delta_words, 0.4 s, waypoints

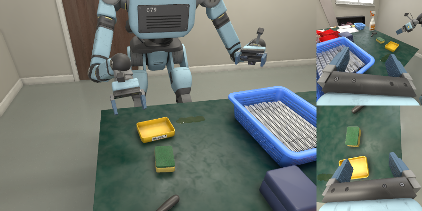R -100 457 644, 22 74 -64, -95 3 -30, 94. L 398 370 890, -50 7 -86, -85 13 50, 94. Camera 604, 0 57 82, 100 -1 0

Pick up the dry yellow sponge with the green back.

R right 122 down 51 near 88 tipaway 20 cw 13 tipleft 5 L right 0
